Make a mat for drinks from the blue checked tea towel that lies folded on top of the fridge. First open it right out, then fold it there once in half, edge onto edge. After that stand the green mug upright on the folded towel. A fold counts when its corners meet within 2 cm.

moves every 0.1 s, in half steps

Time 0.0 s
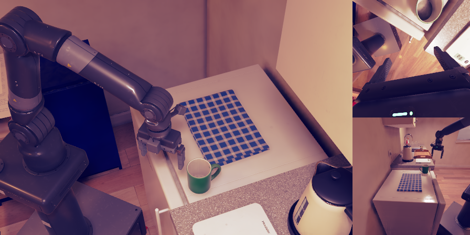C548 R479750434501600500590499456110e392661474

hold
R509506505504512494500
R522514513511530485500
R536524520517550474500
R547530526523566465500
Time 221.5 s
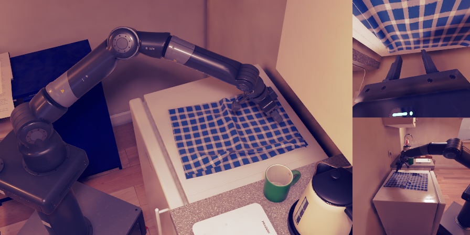C548 R577781500554584506468514594050e450709521

R520496404495494487500
R517496418496496489500
R513498436496496491500
R509496451497498493500
R505498474
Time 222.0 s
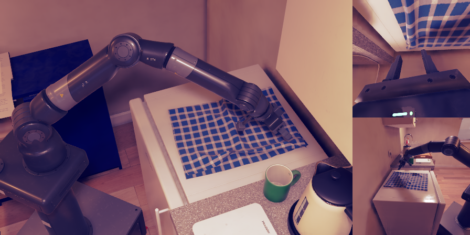C548 R580780482561579505466520592050e452707510

hold
hold
hold
R494500528501500504490
R488502561503500507500
R481504592503502512500
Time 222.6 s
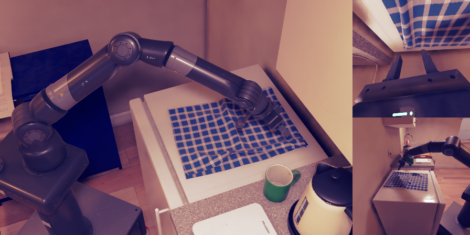C548 R580780488559581506466518592050e452707512

R476506607504504516500
R475506620505504517500
R475506620505504517500
R475506620505502517500
R474506618505502517500
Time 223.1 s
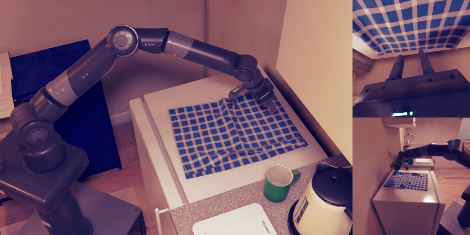C548 R573781517547588508466509594040e448711526

R475506615504502516500
R475504611504502516500
R478504597503502514500
R483504580504502511500
R487502564504502509500
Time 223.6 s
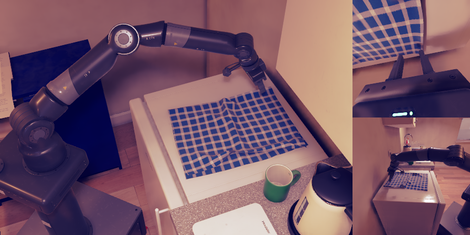C548 R567783544535593510467502595040e447717535

R490502545
R495500526501500504500
R497500510501500502500
hold
hold
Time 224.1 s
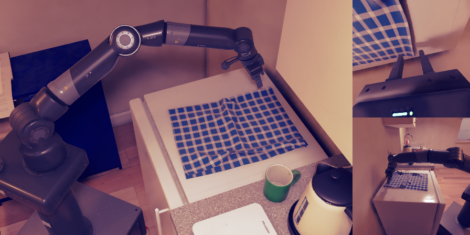C548 R566783550532594511468500595040e447719537

R506514510
R512528523
R512538530
R510532526
R509528522500502500500
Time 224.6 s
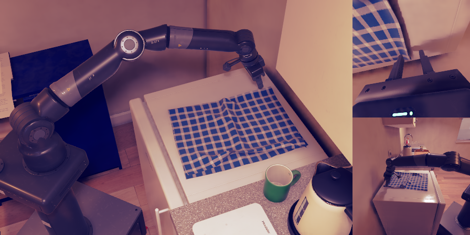C548 R568790556532594511468500595040e450726537

R507520517
R504516511
R500516506
R499514507
R498512512
